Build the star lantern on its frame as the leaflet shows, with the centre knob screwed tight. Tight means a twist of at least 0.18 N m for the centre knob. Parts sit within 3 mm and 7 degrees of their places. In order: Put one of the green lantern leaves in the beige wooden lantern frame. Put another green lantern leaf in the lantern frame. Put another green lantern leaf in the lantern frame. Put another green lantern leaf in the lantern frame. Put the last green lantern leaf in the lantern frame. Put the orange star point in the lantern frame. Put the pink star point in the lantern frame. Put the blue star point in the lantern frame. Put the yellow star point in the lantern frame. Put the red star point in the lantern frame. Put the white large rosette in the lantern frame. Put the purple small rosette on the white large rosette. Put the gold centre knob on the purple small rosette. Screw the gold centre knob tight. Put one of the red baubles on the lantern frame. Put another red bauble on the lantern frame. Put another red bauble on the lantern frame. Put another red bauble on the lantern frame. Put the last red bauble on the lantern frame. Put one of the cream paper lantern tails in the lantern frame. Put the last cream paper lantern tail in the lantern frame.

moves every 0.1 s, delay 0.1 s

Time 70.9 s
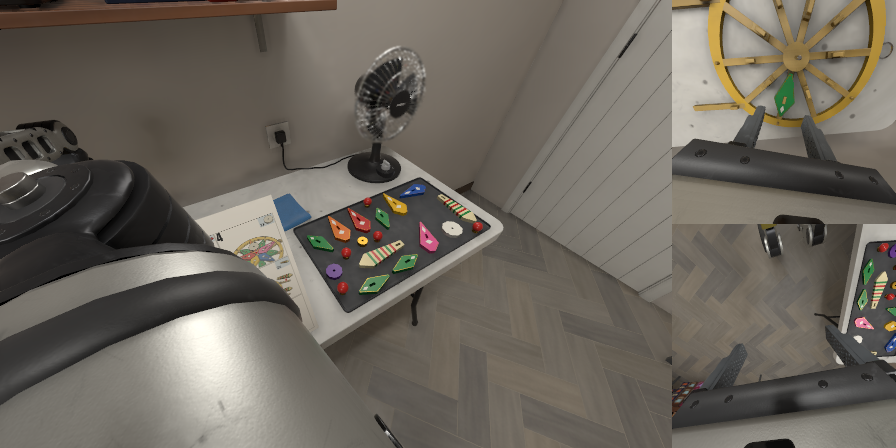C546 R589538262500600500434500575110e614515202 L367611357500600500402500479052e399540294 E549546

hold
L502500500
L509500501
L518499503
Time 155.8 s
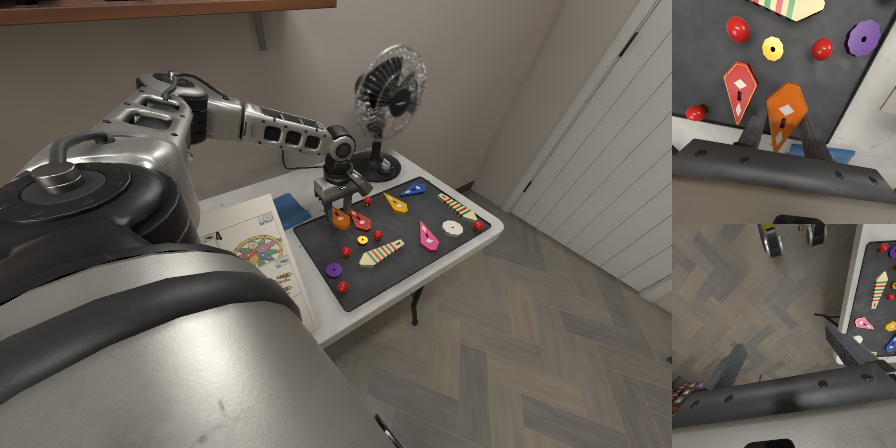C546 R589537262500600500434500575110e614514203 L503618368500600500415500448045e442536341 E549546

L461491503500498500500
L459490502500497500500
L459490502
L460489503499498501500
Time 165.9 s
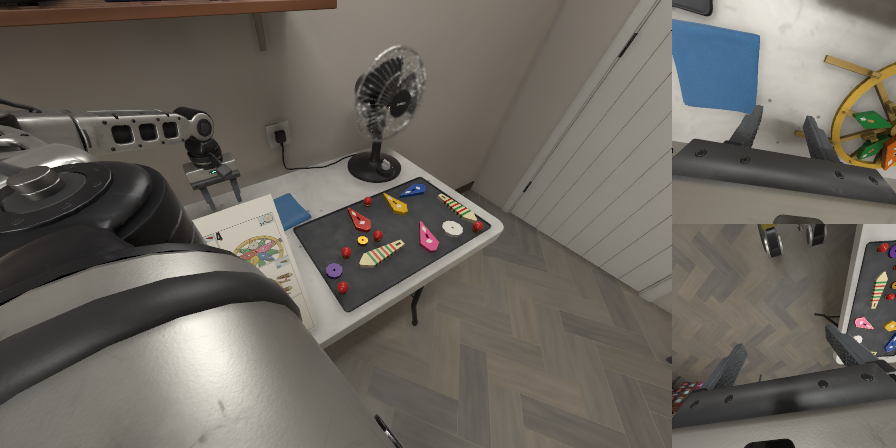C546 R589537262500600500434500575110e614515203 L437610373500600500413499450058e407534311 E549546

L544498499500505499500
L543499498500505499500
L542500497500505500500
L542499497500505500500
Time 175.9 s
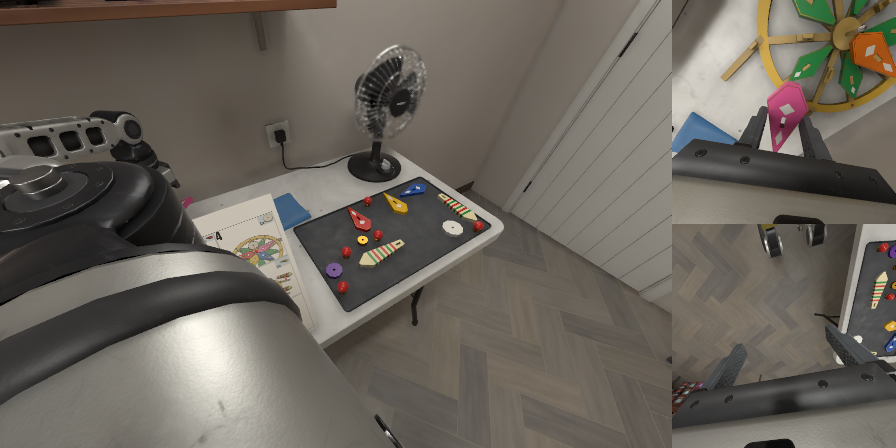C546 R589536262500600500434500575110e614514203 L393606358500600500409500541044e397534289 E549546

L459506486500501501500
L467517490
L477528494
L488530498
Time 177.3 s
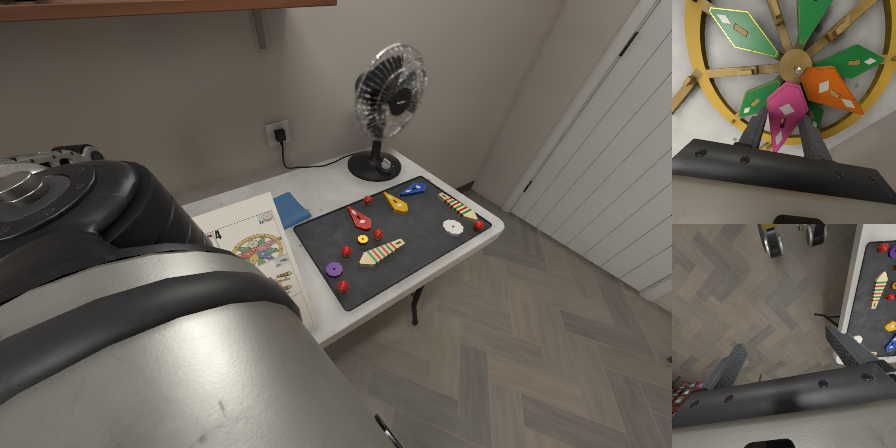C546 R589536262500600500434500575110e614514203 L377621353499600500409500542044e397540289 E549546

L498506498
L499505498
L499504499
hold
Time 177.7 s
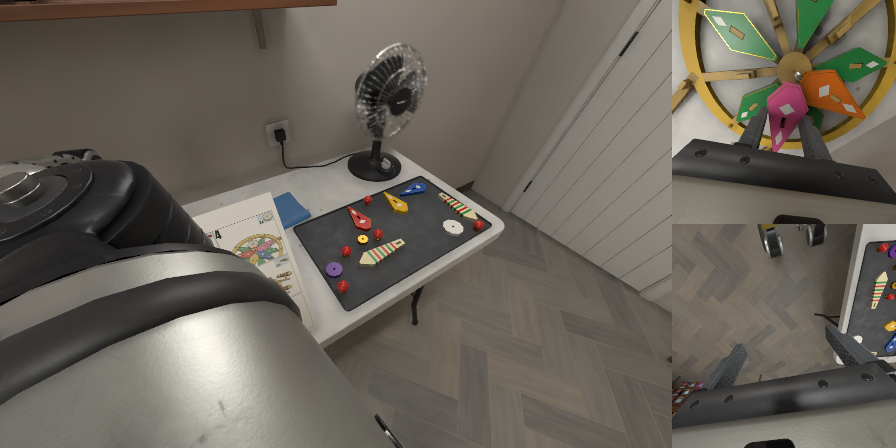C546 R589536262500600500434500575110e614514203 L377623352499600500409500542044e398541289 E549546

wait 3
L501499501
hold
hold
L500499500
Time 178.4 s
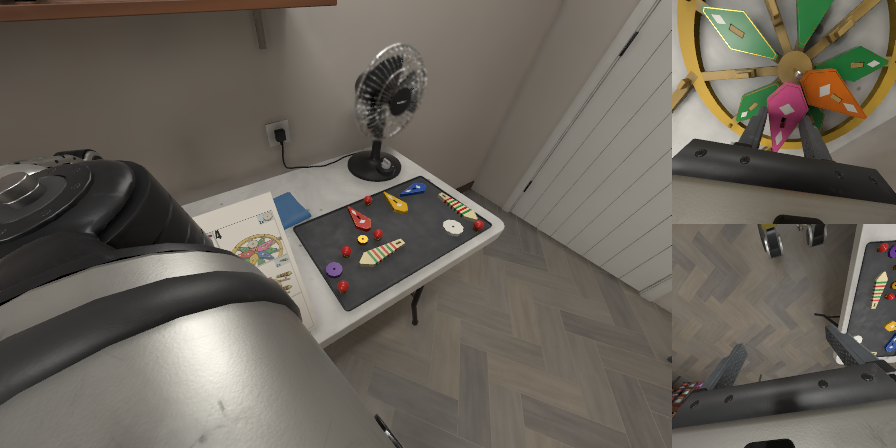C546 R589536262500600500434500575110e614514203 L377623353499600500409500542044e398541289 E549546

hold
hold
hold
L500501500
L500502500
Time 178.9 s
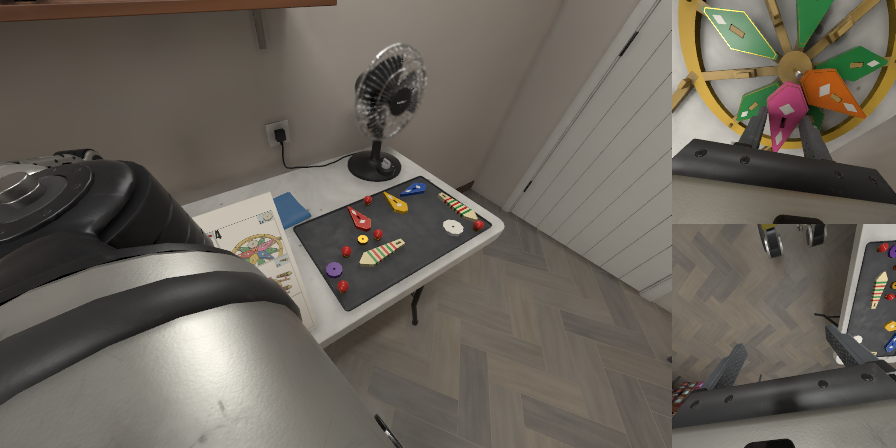C546 R589536262500600500434500575110e614514203 L377623353499600500409500542044e398541289 E549546

L500503501
L500504501
L500504500
L500504500
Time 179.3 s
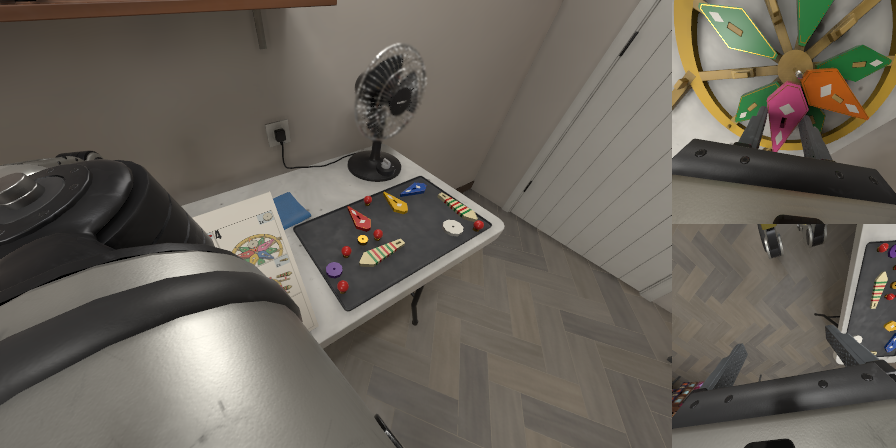C546 R589536262500600500434500575110e614514203 L377624353499600500409500542044e398542289 E549546

L500504500
L500505500
L500505500
L501504500
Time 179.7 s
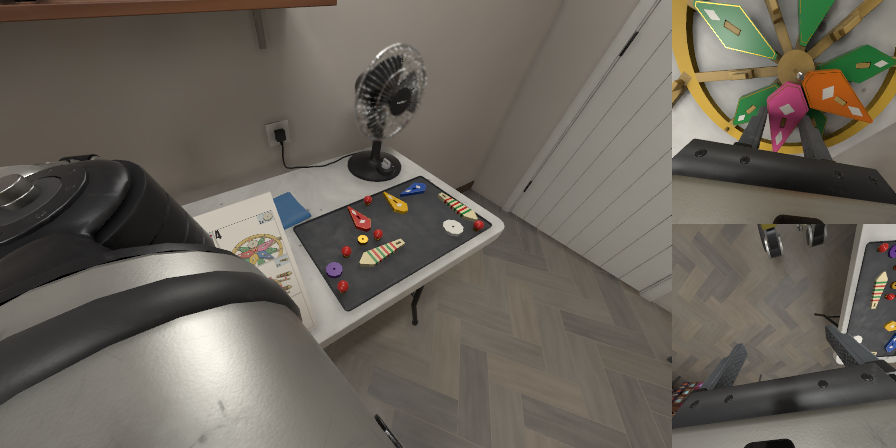C546 R589536262500600500434500575110e614514203 L377626353500600500409500542044e398543290 E549546

L501503500
L500500500
hold
hold
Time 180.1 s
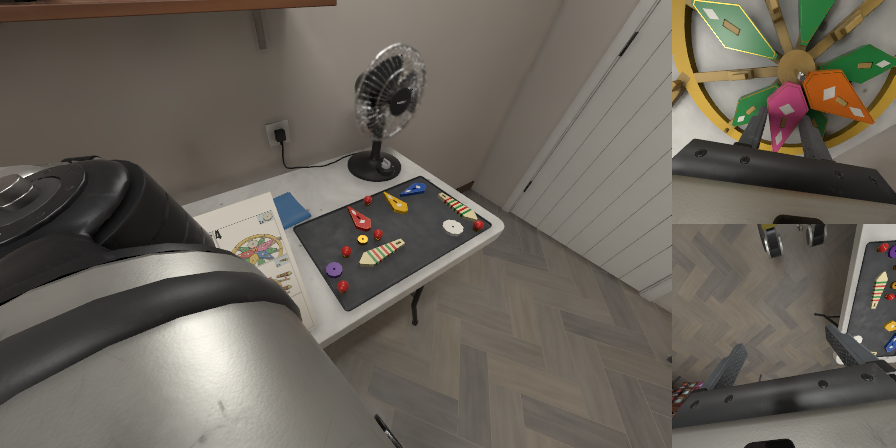C546 R589536262500600500434500575110e614514203 L377626353499600500409500542044e398543290 E549546

hold
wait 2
L500500500500500500514
L500500500500500499510
hold
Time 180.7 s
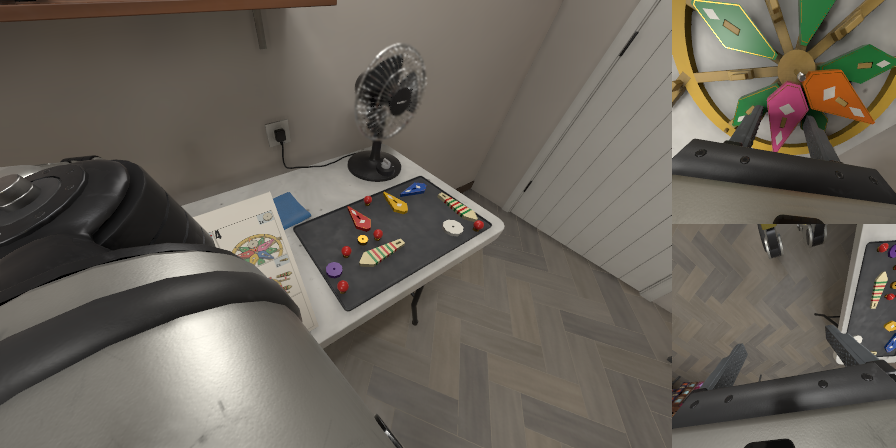C546 R589536262500600500434500575110e614514203 L377626353500600500409500542054e398543290 E549546

hold
hold
L500497500
L500492501
L500486500
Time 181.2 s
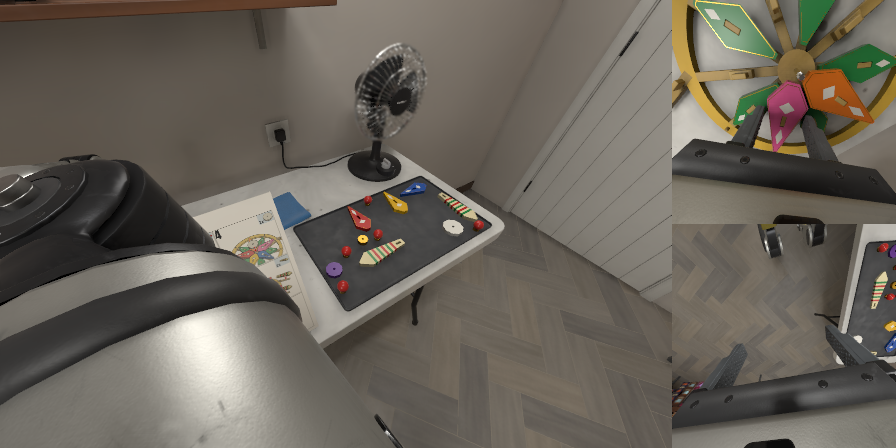C546 R589536262500600500434500575110e614514203 L377625353500600500409500542054e398542290 E549546

L500481499
L500479500
L500478500
L500481501
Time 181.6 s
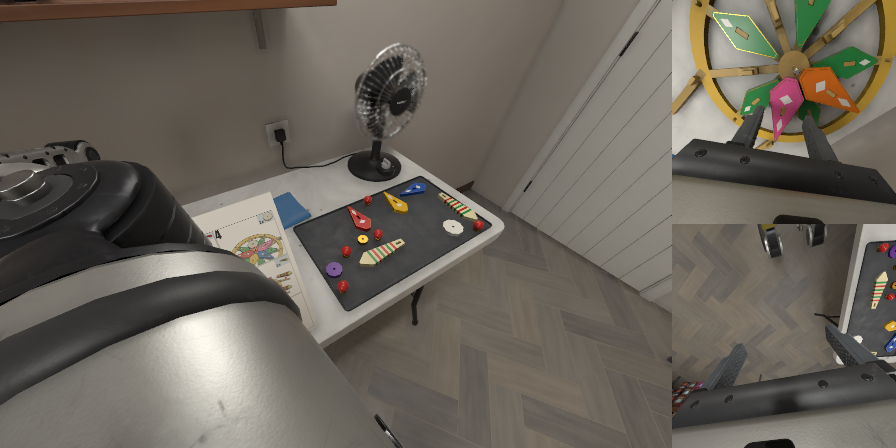C546 R589536262500600500434500575110e614514203 L377616353500600500409500542054e397538288 E549546

L499486500
L500492500
L500497500
hold
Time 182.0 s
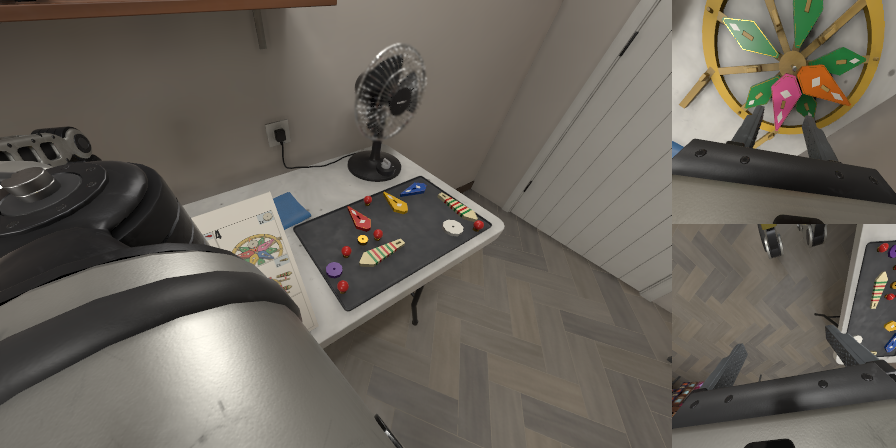C546 R589536262500600500434500575110e614514203 L377612353500600500409500542054e397536287 E549546

hold
hold
B505500496
B518500488
B533499478
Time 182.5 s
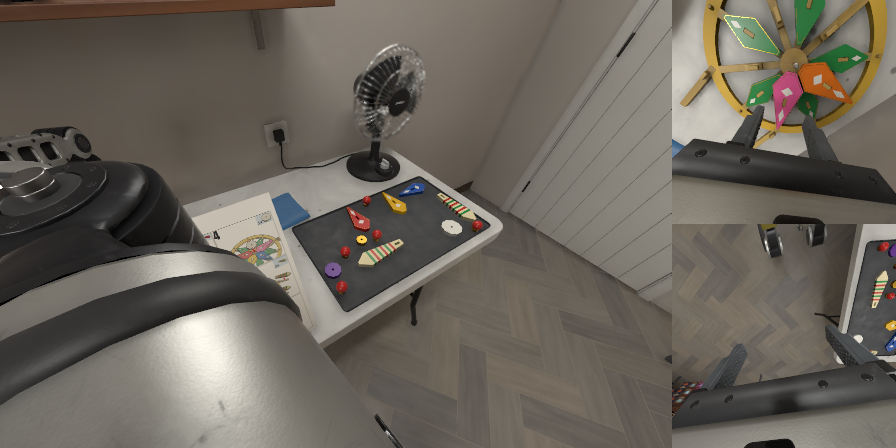C546 R589536262500600500434500575110e614515203 L377612354501600500409501542054e398536288 E549546

Re499495497 L503500502500500501500 B546499469
B553498463
B556498461
R500500499 L500499500 B553498463
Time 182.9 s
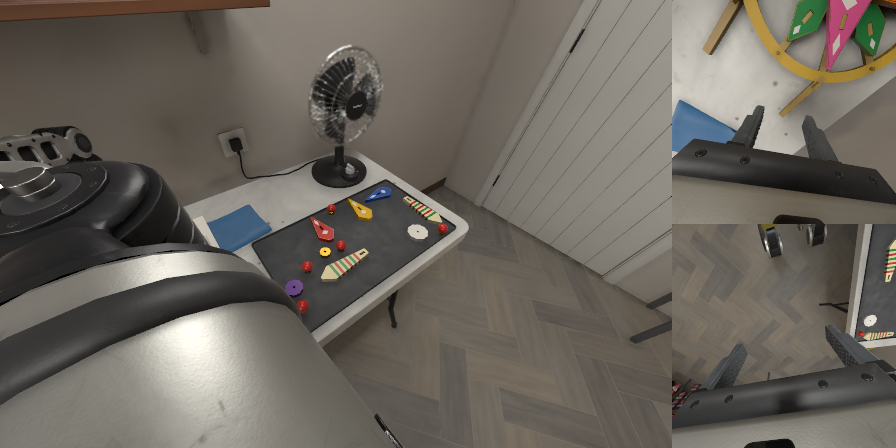C546 R589536262500600500434500575110e611513202 L377611353500600500409500542054e393536283 E549546

B546499469
B534499477
B519500486
R498499499e501505504 L498500498
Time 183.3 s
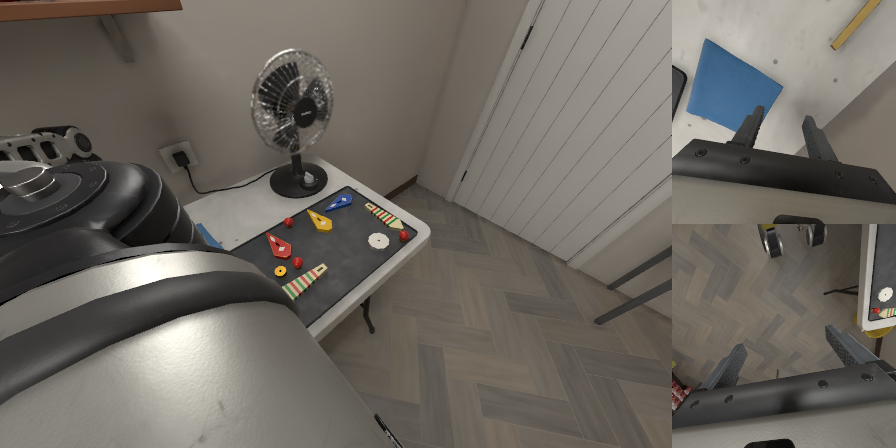C546 R589536262500600500434500575110e613513202 L377611353499600500409500542054e396536286 E549546

hold
R499500500
hold
hold
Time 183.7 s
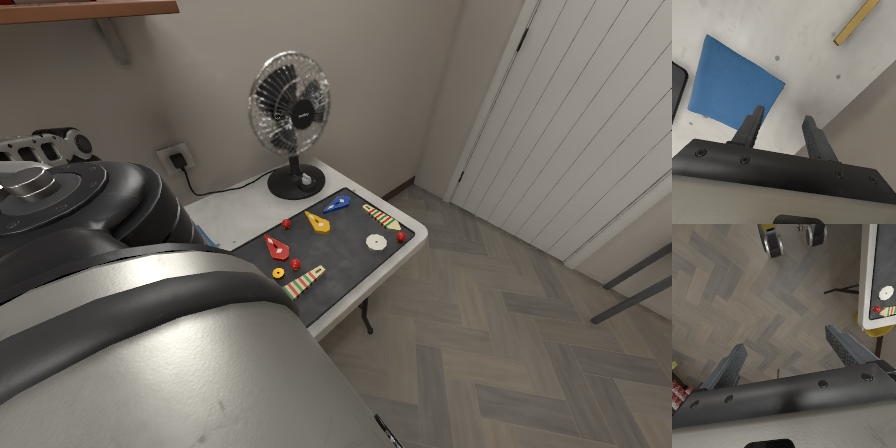C546 R589536262500600500434500575110e614515203 L377612353500600500409500542054e397536287 E549546

hold
hold
L508499498500501500505
L519498495
L531497493500502500496
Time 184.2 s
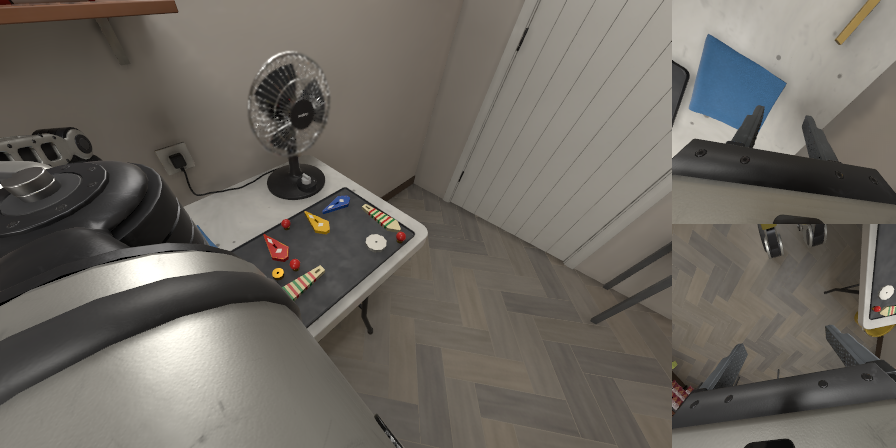C546 R589536262500600500434500575110e614515203 L381612352500600500410500543059e396535285 E549546

L540497492500503500500
L542497493500504500500
L542497494500504499500
L544496497500504499500
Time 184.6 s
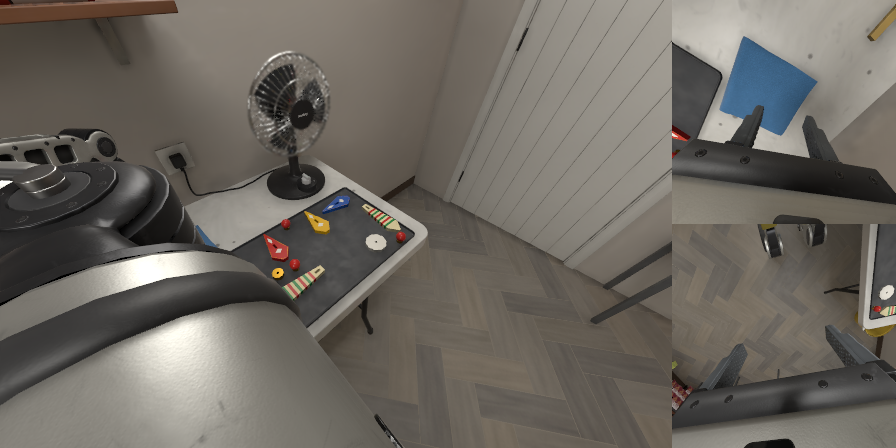C546 R589536262500600500434500575110e614515203 L396610349499600500412499547056e396531281 E549546

L545496500500504500500e501498506
L544497501500504500500e501500509
L543498501499504499500e502500512
L543498502499504499500e503500517
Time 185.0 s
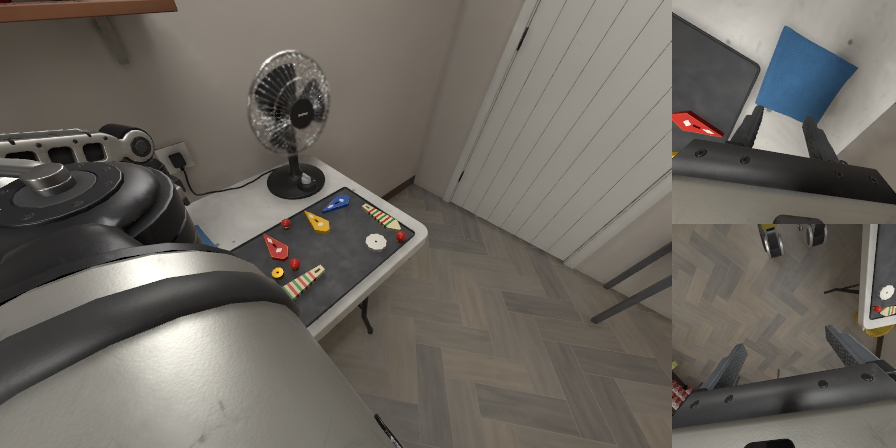C546 R589537262500600500434500575110e614515203 L416609349500600501415499552056e396531284 E549546

L544498503500504500500e504502519
L544499504500504500500
L543500504500504500500
L542500506500504499500
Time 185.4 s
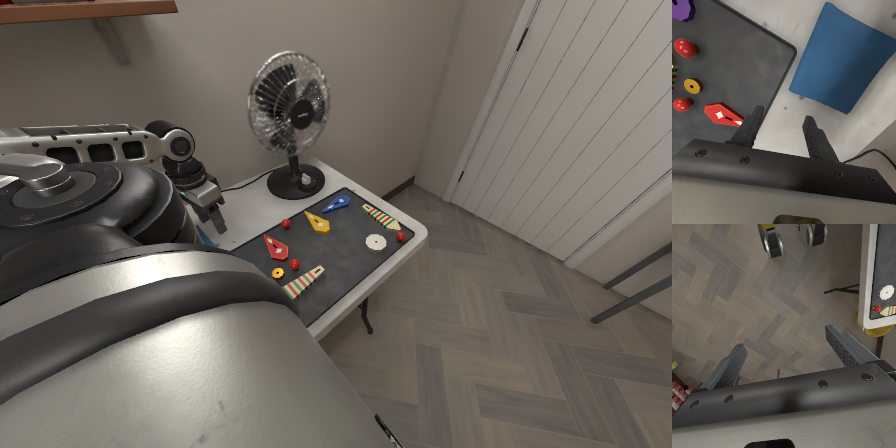C546 R589536262500600500434500575110e614514203 L437608351499600500418499558056e398531294 E549546

L542500506500504499500
L543500508500504500500e513505532
L543500510500505500500e517506534
L540500514500505500500
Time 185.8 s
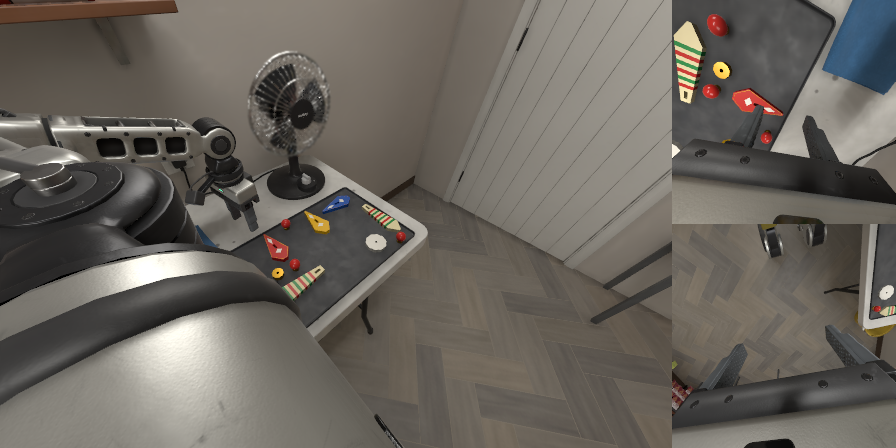C546 R589536262500600500434500575110e614514203 L456608354500600500422500563056e404532308 E549546

L537501518500505500500
L535502523500505499500
L534503527500505499500
L533503529500505500500
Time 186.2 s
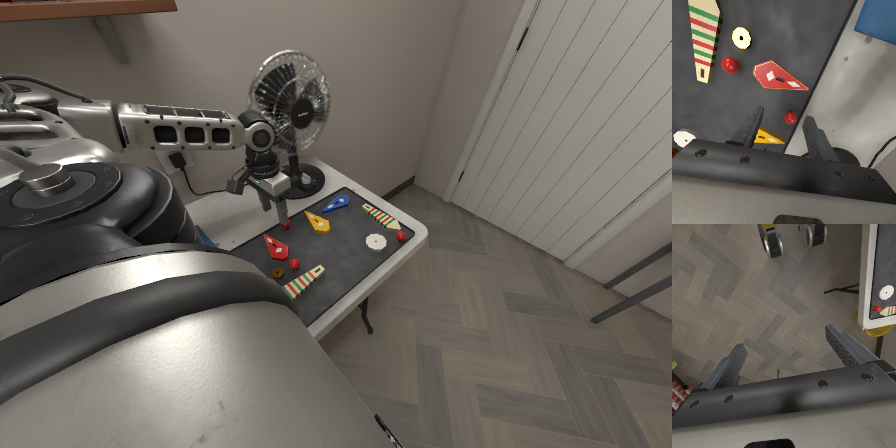C546 R589536262500600500434500575110e614514203 L472609364500600500427500569056e416533323 E549546

L531503530500504500500
L529504532501504500500
L529505533501504500500e536499525
L530505532500504500500e538499523
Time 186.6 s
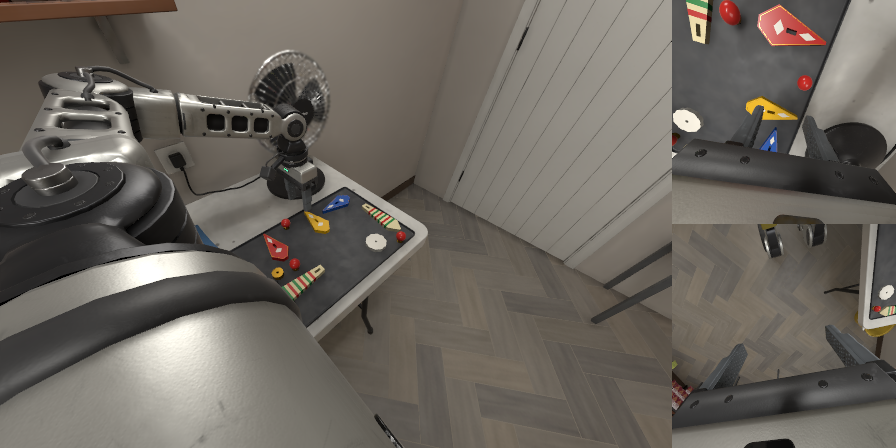C546 R589536262500600500434500575110e614514203 L483610376500600500431500573056e431534335 E549546

L531504530500503500500e539501520
L533505529501502500500e541504517
L533508528e544506515
L529518524e543510511
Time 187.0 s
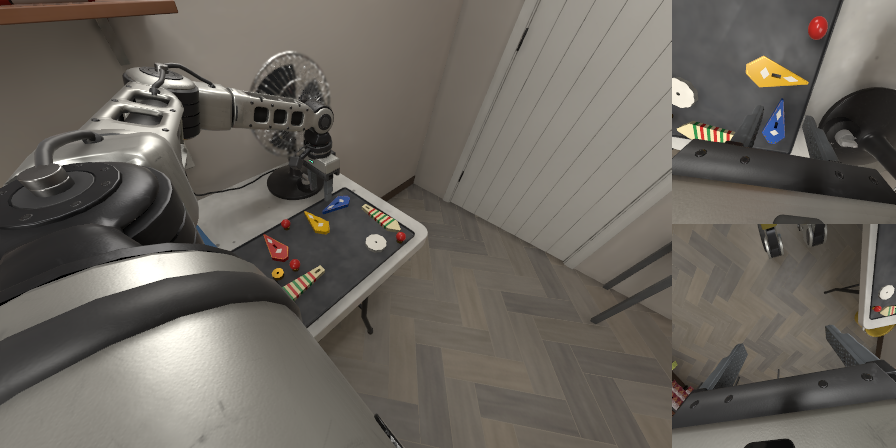C546 R589537262500600500434500575110e614515203 L499614390500600500434500575056e450536343 E549546

L523526520e540514507
L512526511
L503521502
L499512499
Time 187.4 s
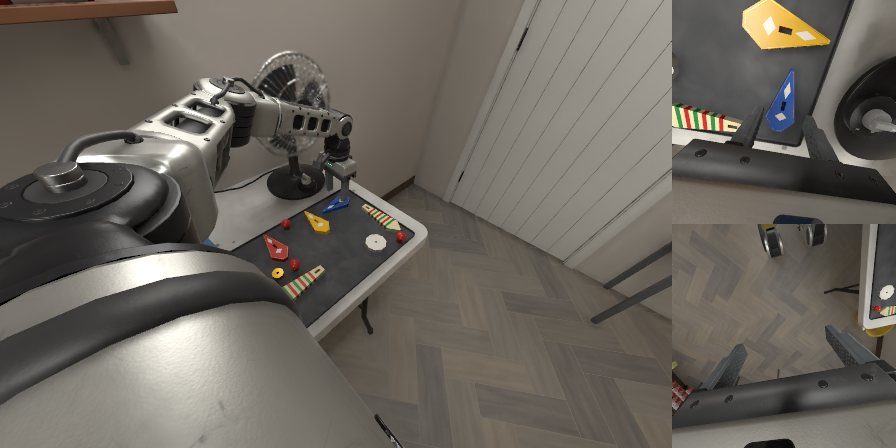C546 R589536262500600500434500575110e614514203 L505624395499600500434500575056e462541345 E549546

hold
hold
L500500500
hold
L501503500
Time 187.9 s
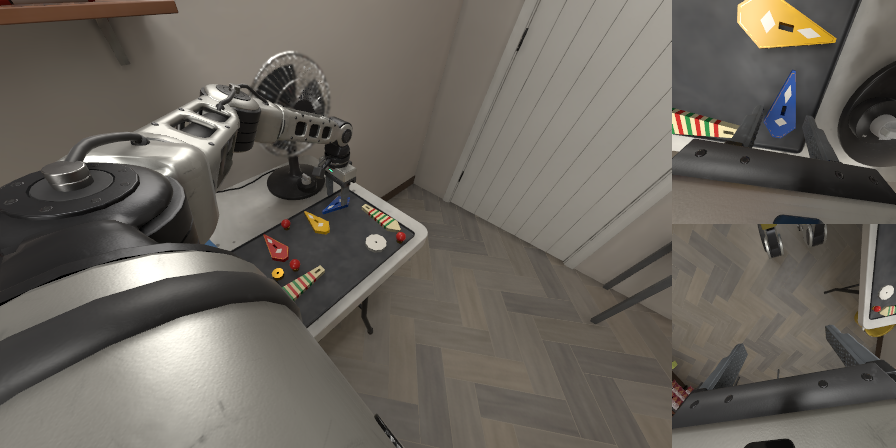C546 R589536262500600500434500575110e614515203 L505625395500600500434499575056e462542345 E549546

L501505500500501500500
L501506500
L501506500
L501506500
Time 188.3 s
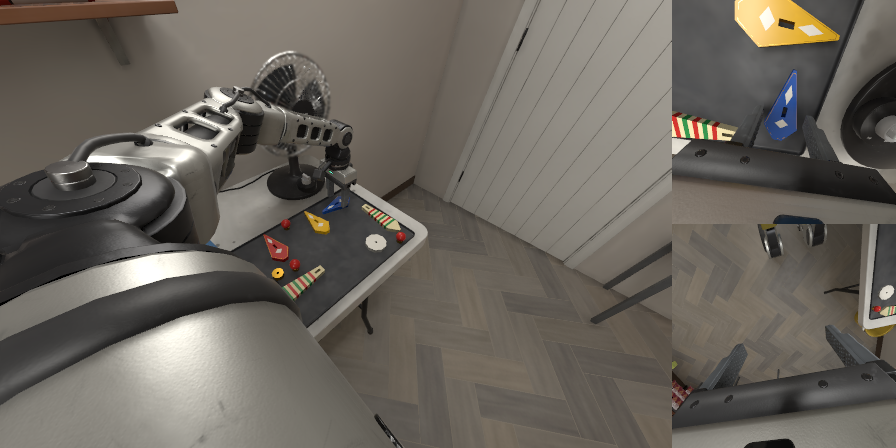C546 R589536262500600500434500575110e614515203 L506628395500600500435500576056e463543345 E549546

L500505500
L500505500
L500505500
L500505500
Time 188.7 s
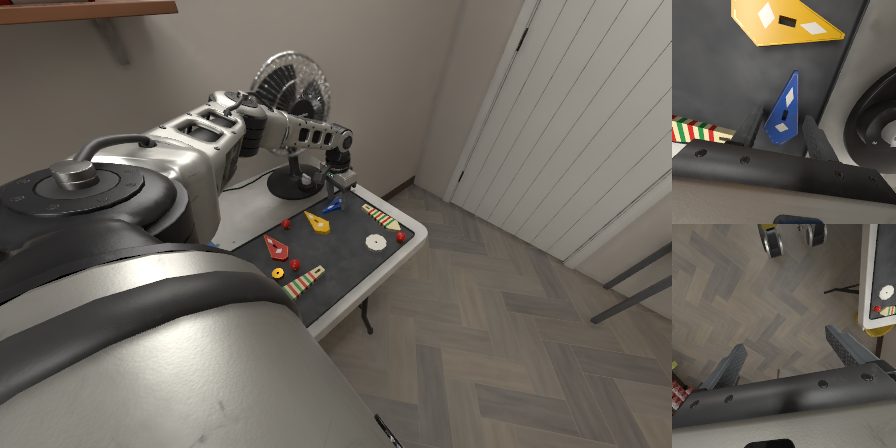C546 R589536262500600500434500575110e614515203 L506630395500600500435500576056e464544345 E549546

L500505500
hold
hold
hold
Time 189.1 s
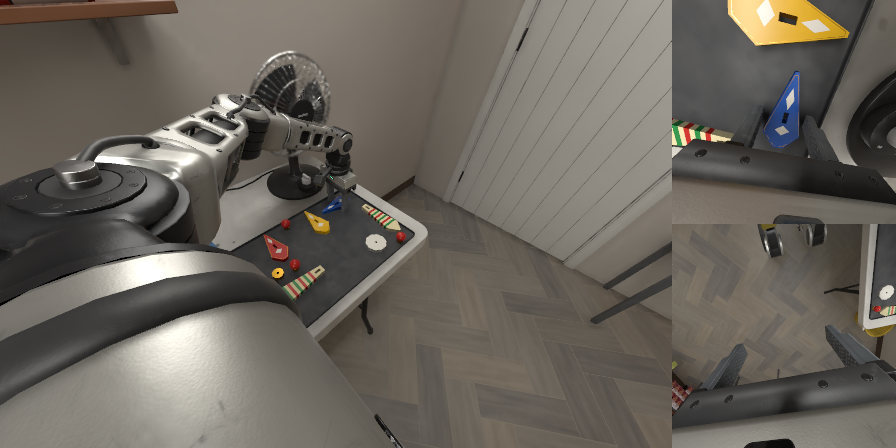C546 R589536262500600500434500575110e614515203 L506631395500600500435500576056e465545345 E549546

hold
hold
L499499500
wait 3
L500500500500500500460
L500500500500500500460
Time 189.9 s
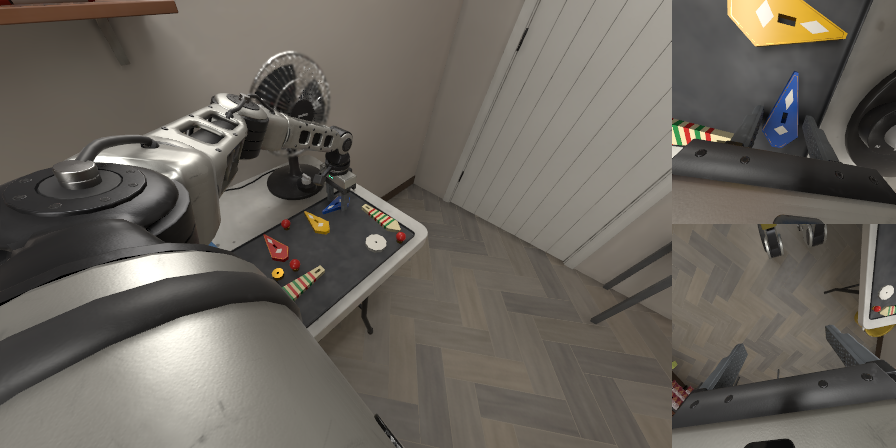C546 R589536262500600500434500575110e614515203 L506631395500600500435499576056e464545345 E549546

L500500500500500500460
L500500500500500500490
L500500500500500500490
L500500499500500500490
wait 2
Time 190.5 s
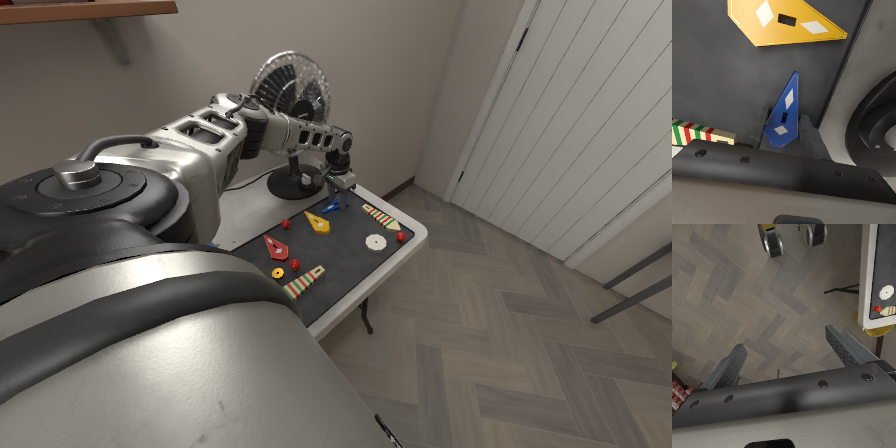C546 R589536262500600500434500575110e614515203 L506631395500600500435499576043e464545345 E549546

hold
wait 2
L500492500
L500482499
L499471498
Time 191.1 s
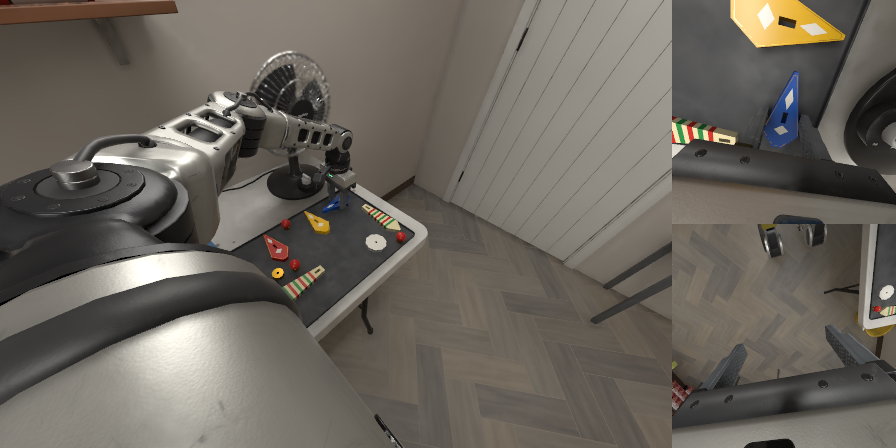C546 R589536262500600500434500575110e614515203 L506625395500600501435499576043e462543345 E549546

L500464496
L502467486
L503474476e479484497
L503482475
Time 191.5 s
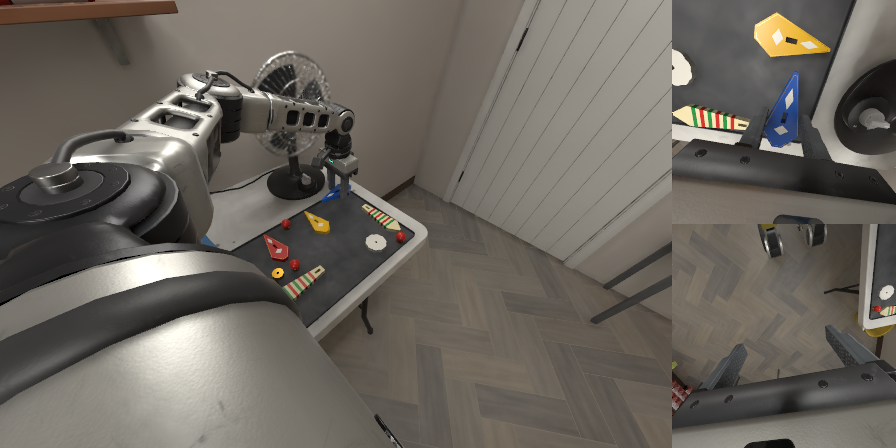C546 R589537262500600500434500575110e614515203 L506614389500600501435499576043e454536344 E549546

L502489480
L501496489
hold
hold
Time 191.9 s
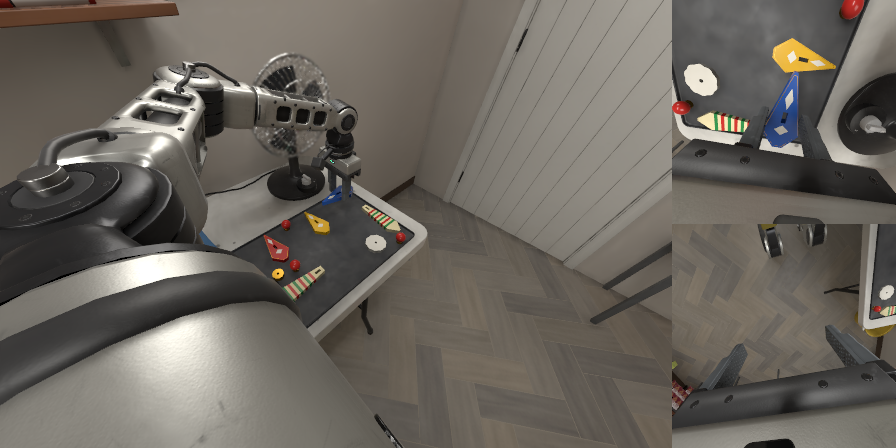C546 R589537262500600500434500575110e614515203 L507611384500600500435499576043e451535344 E549546

hold
B498500501
B491500506
B478500516
L498499499500500499500 B463499527
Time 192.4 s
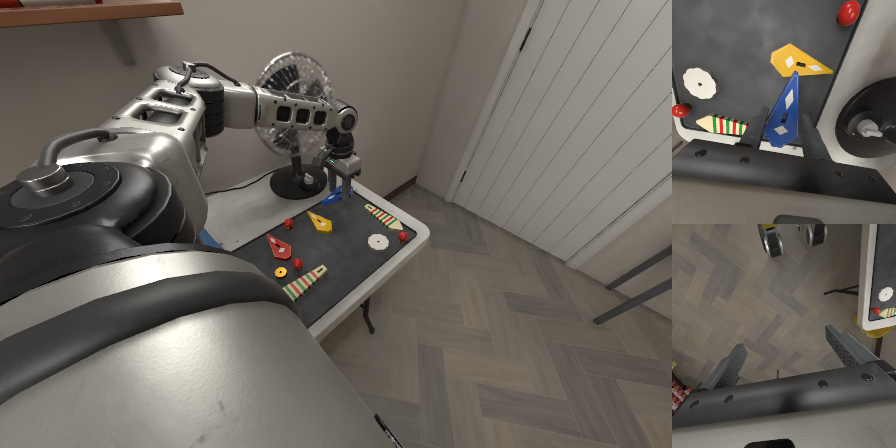C546 R589537262500600500434500575110e613515202 L506611383499600500435499576043e450535343 E549546

R497499499 B451498535
L498499499 B445498540
B444498541
B449498538
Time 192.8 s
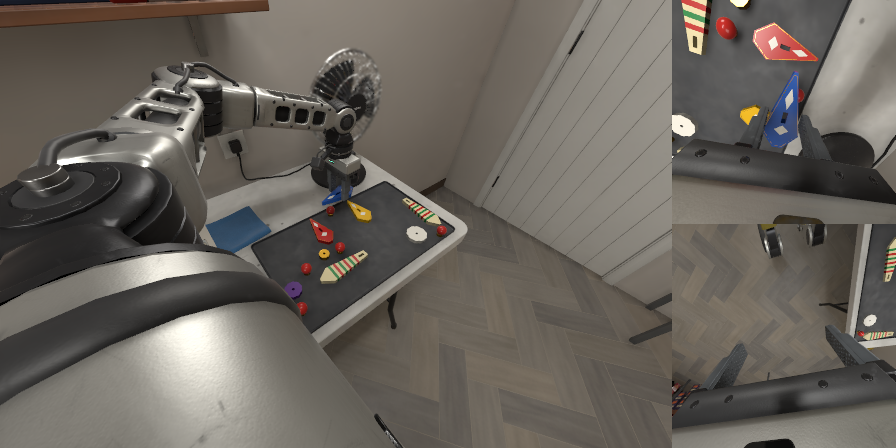C546 R589537262500600500434500575110e616515203 L507611383500600500435500576043e454535346 E549546

B459499531
B472499521
L502501501 B487500509
hold
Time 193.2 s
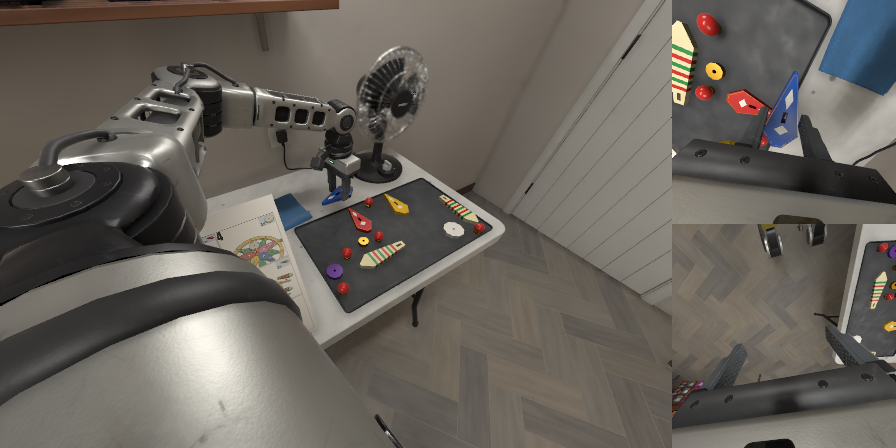C546 R589537262500600500434500575110e614515203 L507611384501600500435500576043e450535344 E549546

hold
R501500500
hold
hold
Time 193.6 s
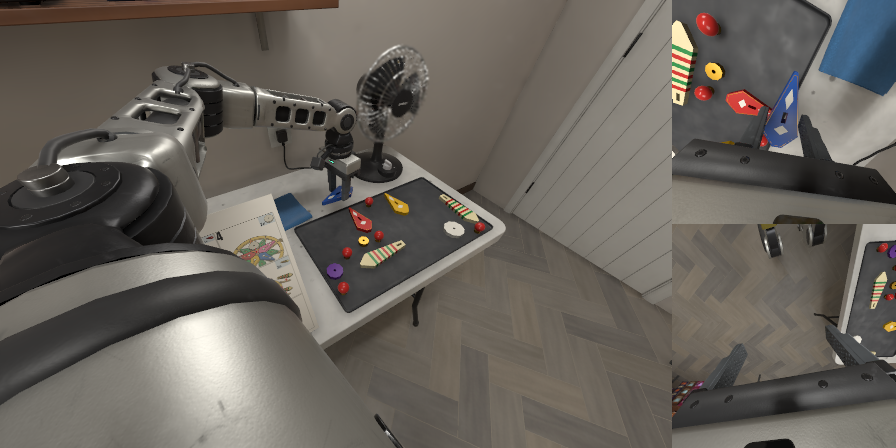C546 R589537262500600500434500575110e614515203 L507611384500600500435500576043e450535344 E549546

hold
L493500500500496500500
L485500499500492500500
L476498499500488500500
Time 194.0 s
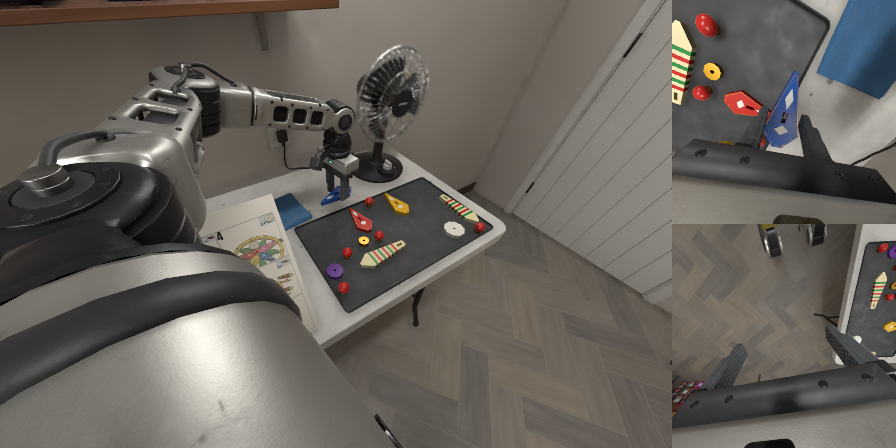C546 R589537262500600500434500575110e614515203 L502611383500600500429500570043e448535343 E549546

L471497499500485500500
L469497499500484500500
L469497498499484500500
L468498497499483500500
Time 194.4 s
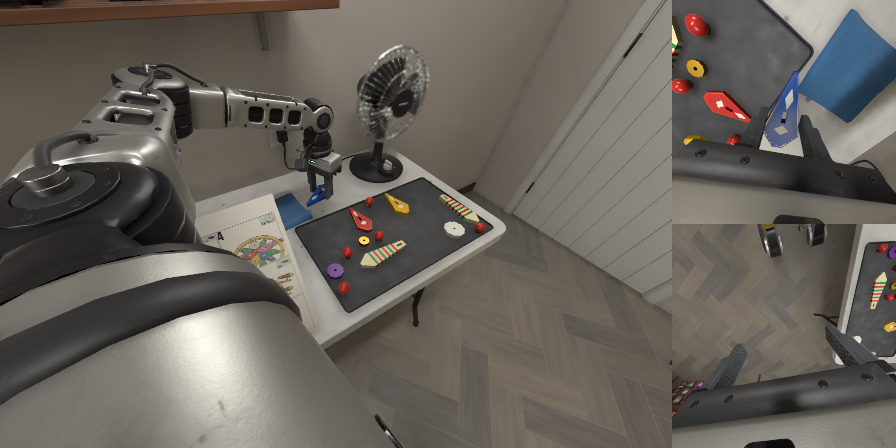C546 R589537262500600500434500575110e614515203 L490610383500600500416500554043e437534339 E549546

L468499496500483500500
L468499496500484500500
L468499496500484500500
L468499494499483500500
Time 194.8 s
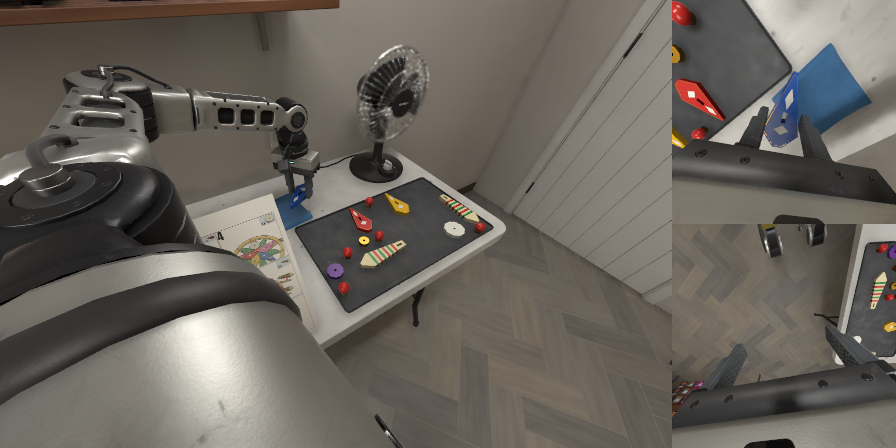C546 R589537262500600500434500575110e614515203 L474609381501600500404500528043e427534332 E549546

L469498492499483500500
L470499492500484501500
L470499493500484501500
L470499493500483500500
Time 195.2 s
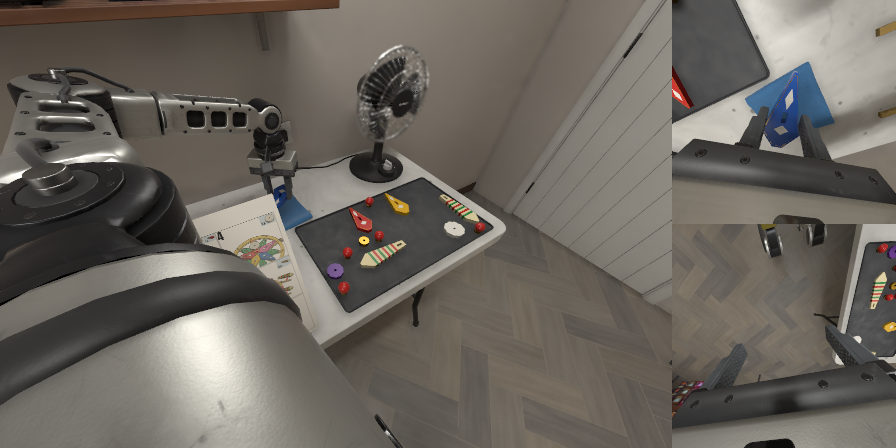C546 R589537262500600500434500575110e614515203 L463609378500600500400500506043e418533325 E549546

L469499493500483500500e482500481
L470499492500484500500e483501481
Re501501500 L471499491500484500500e484501481
L471498491500484500500
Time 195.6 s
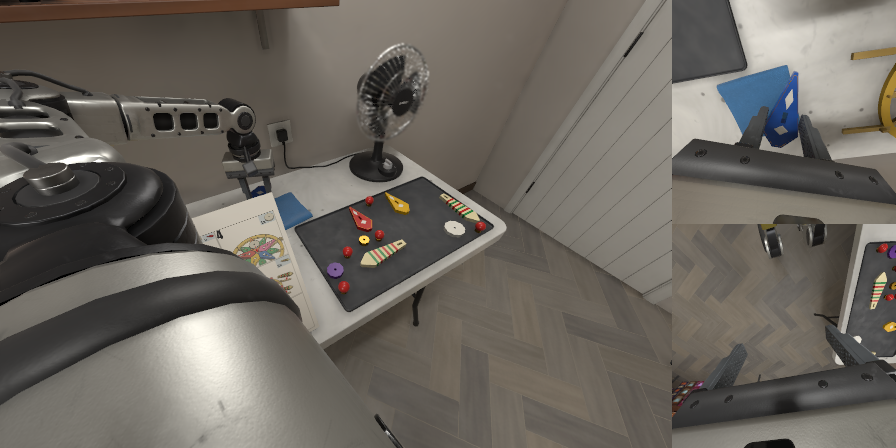C546 R589537262500600500434500575110e614515203 L449608374500600500402500480043e410533317 E549546

L471499491500483500500
L472499490499483500500
L474498490499484500500
L475499491500484500500
